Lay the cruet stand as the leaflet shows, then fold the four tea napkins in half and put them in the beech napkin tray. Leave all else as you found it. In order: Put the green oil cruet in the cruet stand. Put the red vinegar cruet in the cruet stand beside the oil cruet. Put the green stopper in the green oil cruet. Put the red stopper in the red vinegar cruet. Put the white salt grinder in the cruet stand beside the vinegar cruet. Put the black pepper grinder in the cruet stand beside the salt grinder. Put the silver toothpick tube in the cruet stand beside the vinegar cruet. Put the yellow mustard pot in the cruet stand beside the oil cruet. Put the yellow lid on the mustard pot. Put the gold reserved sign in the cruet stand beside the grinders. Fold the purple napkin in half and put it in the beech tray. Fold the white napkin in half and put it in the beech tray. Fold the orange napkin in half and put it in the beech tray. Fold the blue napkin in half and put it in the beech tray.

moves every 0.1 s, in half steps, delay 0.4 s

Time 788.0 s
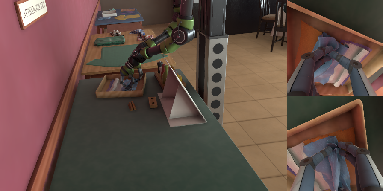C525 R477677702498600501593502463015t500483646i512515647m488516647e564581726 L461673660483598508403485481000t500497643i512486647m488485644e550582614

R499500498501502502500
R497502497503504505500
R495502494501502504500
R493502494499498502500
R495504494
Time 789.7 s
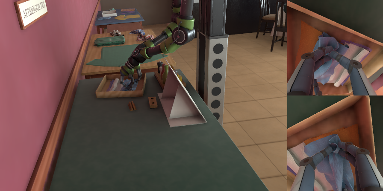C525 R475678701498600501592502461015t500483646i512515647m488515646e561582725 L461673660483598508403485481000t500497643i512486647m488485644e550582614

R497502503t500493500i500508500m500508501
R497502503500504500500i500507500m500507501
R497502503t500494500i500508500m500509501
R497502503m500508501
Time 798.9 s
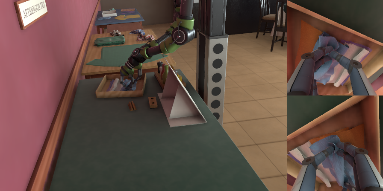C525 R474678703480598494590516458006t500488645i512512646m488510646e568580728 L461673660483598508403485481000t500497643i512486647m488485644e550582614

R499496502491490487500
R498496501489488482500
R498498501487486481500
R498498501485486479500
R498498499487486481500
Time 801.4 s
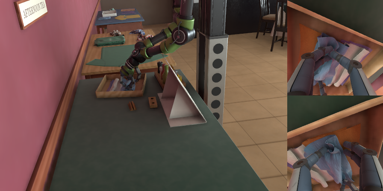C525 R471678704497598481594497467042t500470645i512529647m488529647e564581722 L461673660483598508403485481000t500497643i512486647m488485644e550582614

hold
hold
R504502501501502498500
hold
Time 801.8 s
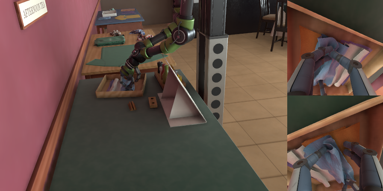C525 R471678704496598481594497465043t500469646i512529647m488529647e564581722 L461673660483598508403485481000t500497643i512486647m488485644e550582614

Rt500498501
hold
hold
R504504499
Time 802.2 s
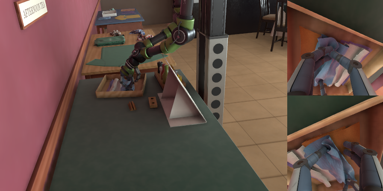C525 R471678704496598482593497464042t500469646i512529647m488529647e564581722 L461673660483598508403485481000t500497643i512486647m488485644e550582614

R506504500t500499500
R509504497
R514504496
R514504494
R516504494
R516504494t500501500
R516504494t500502500
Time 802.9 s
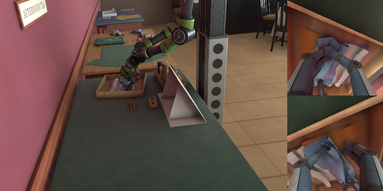C525 R471678704496598482593497463043t500469646i512529647m488529647e564581722 L461673660483598508403485481000t500497643i512486647m488485644e550582614

R514504494
R512504495
Rt500503499
R507502498
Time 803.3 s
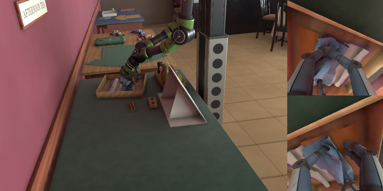C525 R472678703496598482593497463044t500468646i512529647m488529647e565581722 L461673660483598508403485481000t500497643i512486647m488485644e550582614

R506498500
R506492500t500502500
R504486499
R502480499t500503501i500496500m500496500
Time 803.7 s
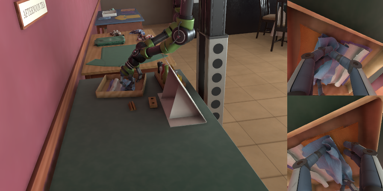C525 R473678703496598482593497463043t500468646i512529647m488529647e566581723 L461673660483598508403485481000t500497643i512486647m488485644e550582614

R502480499t500511501i500488500m500488500
R502484501t500511500i500488500m500488500
R498490501504494501500t500503499i500498499m500498499
R493494504508488500500t500509497i500493498m500493498
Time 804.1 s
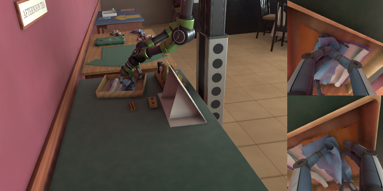C525 R474678703496598482593497463041t500471645i512529647m488529647e566581723 L461673660483598508403485481000t500497643i512486647m488485644e550582614

R488496505510484501500t500502500i500498500m500498500
R488498505513482500500t500509498i500492499m500492499
R490500505513480500500t500513495i500489497m500490497
R490500505513480500500t500501500i500499500m500499500
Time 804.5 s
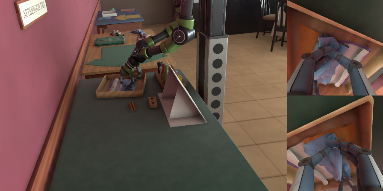C525 R474675703497598482593497464021t500481645i512519647m488519646e567580723 L461673660483598508403485481000t500497643i512486647m488485644e550582614

R490500505511482499500t500494503m500503502
R490498505508486500500i500505502
R493498504508490500500
R497498503506492502500
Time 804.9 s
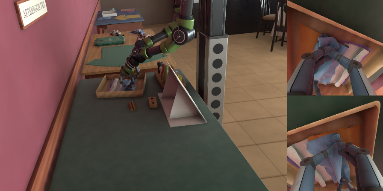C525 R472675704498599489597499474002t500492642i512510644m488511644e565581723 L461673660483598508403485481000t500497643i512486647m488485644e550582614

hold
hold
hold
hold
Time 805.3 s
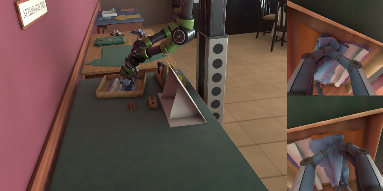C525 R470675705499600493598500481014t500484646i512515646m488515647e564581723 L461673660483598508403485481000t500497643i512486647m488485644e550582614

R499498498t500496500i500504501m500504500
R495498494502498501500
R490498491503498503500t500497500i500504500
R487498488505496504500
R486496485505496506500
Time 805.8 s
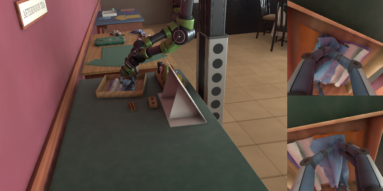C525 R470675705499600495599500483014t500483646i512515646m488515647e564581723 L461673660483598508403485481000t500497643i512486647m488485644e550582614

R484496483505496506500
R486496485505496506500
R487498486
R492500491503498503500
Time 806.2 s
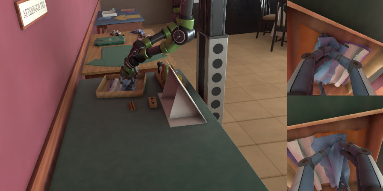C525 R469675704498600496599502484022t500480646i512519647m488519647e562581723 L461673660483598508403485481000t500497643i512486647m488485644e550582614

R497504495
R501508498501500502500
R502512499
R502512499499500504500
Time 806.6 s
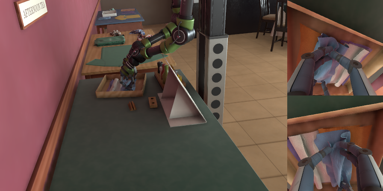C525 R466674702495600499599505486022t500480646i512519646m488519647e560582723 L461673660483598508403485481000t500497643i512486647m488485644e550582614

R502512499
R501510498
R502510501
hold
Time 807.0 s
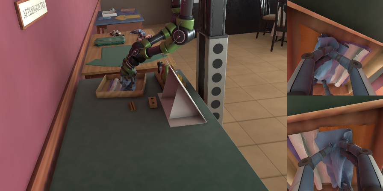C525 R465676701494600499599506487022t500480646i512519646m488519647e559582723 L461673660483598508403485481000t500497643i512486647m488485644e550582614

R502504501
hold
R501500498
hold
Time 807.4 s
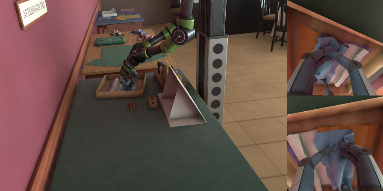C525 R465678701493600499599507487022t500480646i512519646m488519647e559582723 L461673660483598508403485481000t500497643i512486647m488485644e550582614

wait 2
R502500501
R502500501501500498500
R502500501500500494500
R500500500498500491500t500505500i500496501m500496500
R502500501498500491500t500506500m500495500
R504502501500500494500t500506500i500495500m500495500
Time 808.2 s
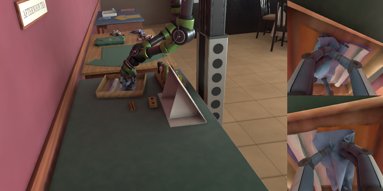C525 R465678701493600499599507487022t500480646i512519646m488519647e559582722 L461673660483598508403485481000t500497643i512486647m488485644e550582614

R508502500t500506500i500494500m500495500
R509500498t500506500i500494500m500495500
R511500499t500506500i500494500m500495500
R511500499t500506500i500494500m500494500
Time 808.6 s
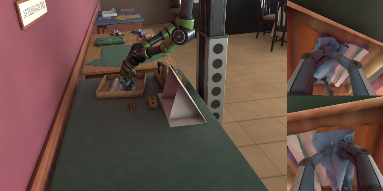C525 R465678701497600498599503487017t500483646i512517647m488516647e557582722 L461673660483598508403485481000t500497643i512486647m488485644e550582614

R511500499t500506500i500494500m500494500
R511500499t500507499i500494499m500494499
R511500499t500503499i500493499m500493499
Ri500493499m500493499
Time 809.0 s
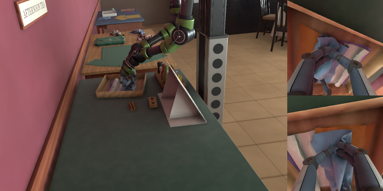C525 R466678701498600498599502487004t500490646i512511647m488511647e557582722 L461673660483598508403485481000t500497643i512486647m488485644e550582614

Ri500493499m500493499
R504502499t500512495i500494497m500493496
Rt500520491i500489494m500488494
Rt500525487i500485491m500484491
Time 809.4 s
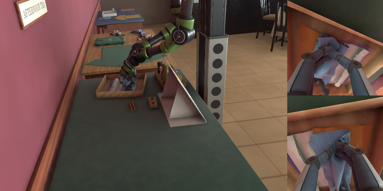C525 R467678701498600498599502487000t500492647i512507647m488507648e558582722 L461673660483598508403485481000t500497643i512486647m488485644e550582614

Ri500485492
hold
hold
R502498501
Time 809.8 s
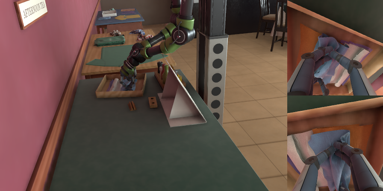C525 R468678701498600498599502487000t500494646i512503646m488505647e559582722 L461673660483598508403485481000t500497643i512486647m488485644e550582614

R502496501
R502494501
R502490499
R502488499
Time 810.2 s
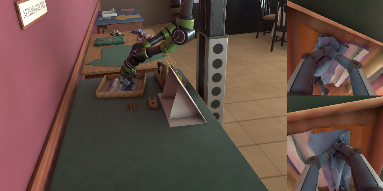C525 R468678701498600498599502487000t500495646i512500645m488505647e559582722 L461673660483598508403485481000t500497643i512486647m488485644e550582614

R502486499
R501484498
R501482498
R502482501
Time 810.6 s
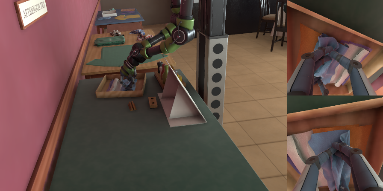C525 R468678701498600498599502487000t500495646i512500645m488505647e559582723 L461673660483598508403485481000t500497643i512486647m488485644e550582614

R502484501
R502488501
hold
hold
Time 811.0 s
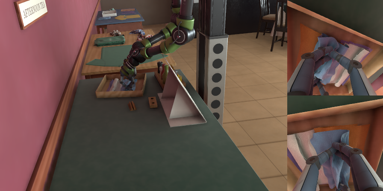C525 R468675701498600498599502487000t500495646i512500645m488505647e560582723 L461673660483598508403485481000t500497643i512486647m488485644e550582614

hold
hold
R502494501 L504496499
R504488501 L506492500
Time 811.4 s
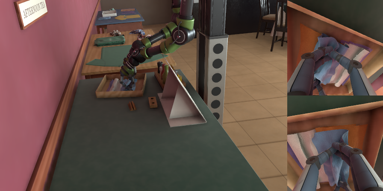C525 R468673701498600498599502487000t500495646i512500645m488505647e561582723 L461673660483598508403485481000t500497643i512486647m488485644e550582614

R506482502498500499500 L508488500
R508478502 L509484498501500498500
R510476503499502498500 L509482498
R510474503 L509482497499500496500
R512474501499502498500 L511482499
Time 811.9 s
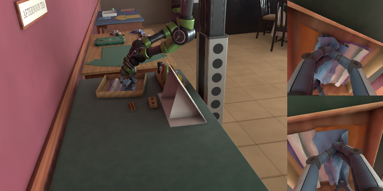C525 R468672701498600498599502487000t500495646i512500645m488505647e561582723 L461672660483598508403485481000t500497643i512486647m488485644e551582614

R512474501 L513482498499500496500
R512474501498502499500 L513482500499500496500
R512474501498502499500 L513482498
R512474501 L513480500499500496500
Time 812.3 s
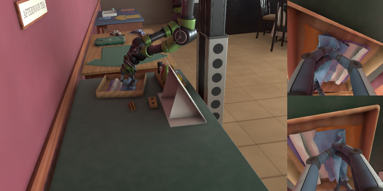C525 R469669701499600497599501486000t500495646i512500645m488505647e563581724 L463670660485598508403487481000t500497643i512486647m488485644e552583613

R514474502499502498500 L513482498499500496500
R514474502 L513480500500500494500
R515474500 L515482498
R515474500498500499500 L515482498500502494500
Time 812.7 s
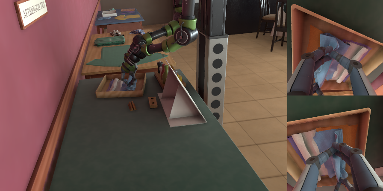C525 R471664702500600496599500485000t500495646i512500645m488505647e567580725 L465667660487599508402489481000t500497643i512486647m488485644e554583611

R516476501 L518482497500502494500
R516476501498502499500 L515482498500502494500
R516476501498502499500 L517482499500500494500
R517478499499502498500 L517484499500500494500
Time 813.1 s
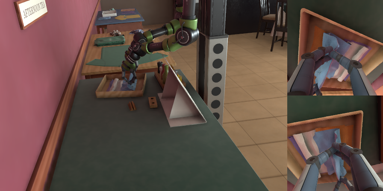C525 R473661702501600496599499484000t500495646i512500645m488505647e568580725 L466664660490599508402491481000t500497643i512486647m488485644e555583611

R519478499499502498500 L518484497500500494500
R519478499 L518484497500500494500
R519478499498502499500 L520484497498500493500
R519478499497502497500 L520484497498500493500
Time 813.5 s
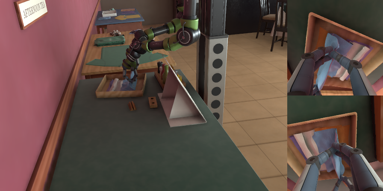C525 R475657702501600495599498484000t500495646i512500645m488505647e571579726 L469662659493599508402495482000t500497643i512486647m488485644e556583610

R520480497 L520484497498500493500
R517482499 L518486497500500494500
R515486498 L515490498
L511494499
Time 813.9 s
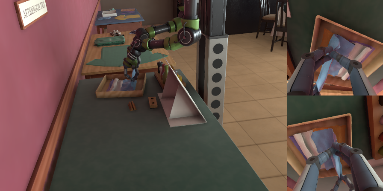C525 R478653702502600494598497483000t500495646i512500645m488505647e575578727 L472659659497600507402499481000t500497643i512486647m488485644e558583609

hold
hold
R502498501
hold
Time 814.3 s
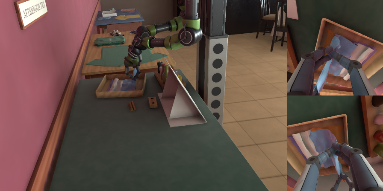C525 R480651702503600493598496482000t500495646i512500645m488505647e576578728 L474657659500600507402501481000t500497643i512486647m488485644e559583608

hold
R504504501 L501502498500502500500
R504510501 L501504498
R504518501499502502500 L501508498
R503522503 L500510500
R503524503499502504500 L500510500
R503524505501500504500 L498510499
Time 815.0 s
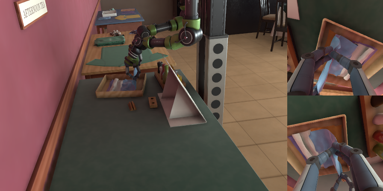C525 R481651702503600493598496482000t500495646i512500645m488505647e577577728 L474657659500600507402502482000t500497643i512486647m488485644e559583608

R497520503 L496510499
R489518503501500504500 L490510499501500504500
R480516504501500504500 L485510500500500506500
R476514505500500506500 L481510501502500509500
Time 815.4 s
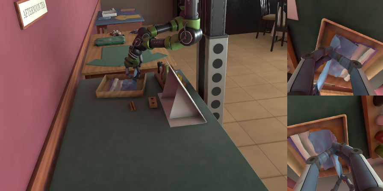C525 R481655702502600493598497481000t500495646i512500645m488505647e577577728 L474659659501600507402502482000t500497643i512486647m488485644e558583608

R476514505500500506500 L480510503502500509500
R476512503500500506500 L480510503502500509500
R478512504500500506500 L481510501500500508500
R478512504 L481510501502498509500
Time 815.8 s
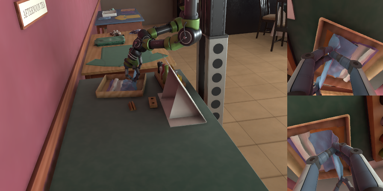C525 R479657703500600493598499482000t500495646i512500645m488505647e576578728 L473660659499600507402500482000t500497643i512486647m488485644e558583609

R478512504501502504500 L479508500501498511500
R477512501501502504500 L481508501501498511500
R479512502500502506500 L481508501501500511500
R479512502500500506500 L481510501502500509500
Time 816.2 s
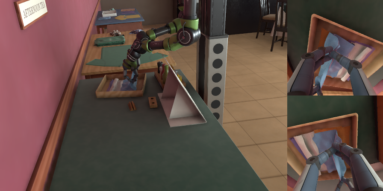C525 R475660703496600493598502482000t500495646i512500645m488505647e573579726 L469662659494600507402496482000t500497643i512486647m488485644e556583610

R478512504502500507500 L481510501500500508500
R478512504 L481508501500500508500
R478514504500500506500 L483510501500500508500
R480514503500500506500 L483508501502500509500
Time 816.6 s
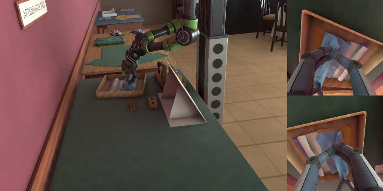C525 R471662704494600493598504481000t500496646i512500645m488505647e571579725 L466664660489599508402491481000t500497643i512486647m488485644e555583610

R480514503500500506500 L483510501
R480514503500500506500 L483510501502500507500
R480516503500500506500 L483510501500500506500
R482518503 L484512499500500506500
